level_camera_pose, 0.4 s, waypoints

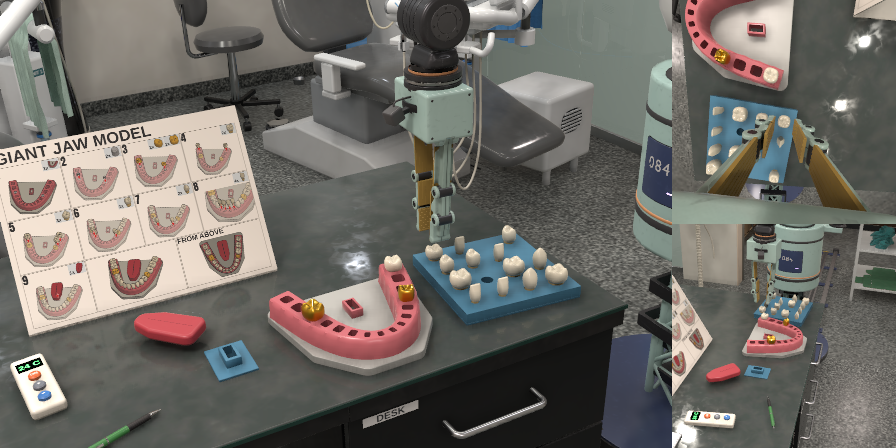R 125 596 1183, -1 100 -1, -35 0 94, 36. Base. Camera 689, -3 45 89, 100 6 0
R531649546499600499465500594036 B500500500

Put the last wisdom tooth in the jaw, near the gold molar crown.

R532659546500600500468500595036
